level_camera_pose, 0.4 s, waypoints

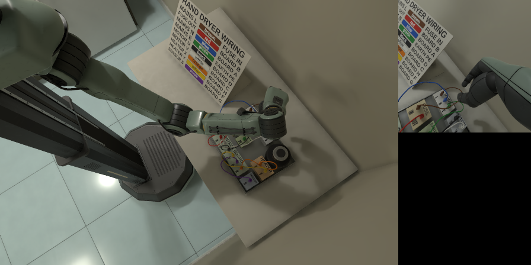R 172 959 375, -10 99 11, 46 -5 89, 9, tips 19 36 149, 21 76 150, 8 53 91, -13 48 80. Base. Camera 2045, -8 96 28, 100 8 0
R543740344490599511546495589009t500500500i500500500m500500500r500500500 B500500500

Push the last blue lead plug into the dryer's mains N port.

R536731332523597503547487587009
